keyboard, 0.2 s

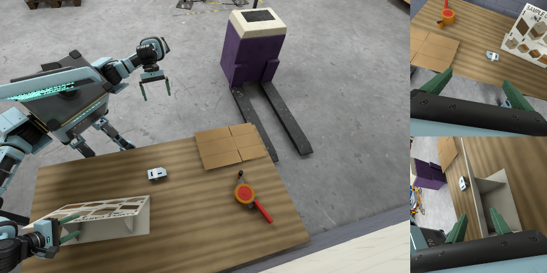R -438 832 118, 41 76 50, 10 51 -86, 50. L -200 761 716, 22 77 -60, -94 0 -34, 110. Base. Camera 1115, 5 84 53, 100 -5 0

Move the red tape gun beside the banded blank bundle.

R> a3 r11 s13 k1 e5 z3
